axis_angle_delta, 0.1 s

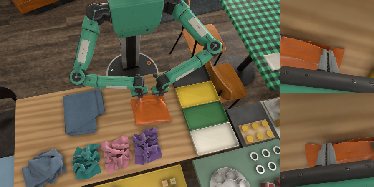R 519 -70 34, 1 6 -100, 0 100 6, 3. L 538 58 34, 0 -6 -100, 0 100 -6, 3. Base. Camera 1034 -239 1293, -39 13 -91, 25 97 3

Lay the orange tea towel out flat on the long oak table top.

right position: -0.2 0.0 -0.2; rotation: -0.98 0.18 0.00 1.5; gripper: 0.3
left position: -0.2 0.0 -0.5; rotation: 1.00 -0.10 0.00 1.5; gripper: 0.3
base: 0.0 0.0 0.0
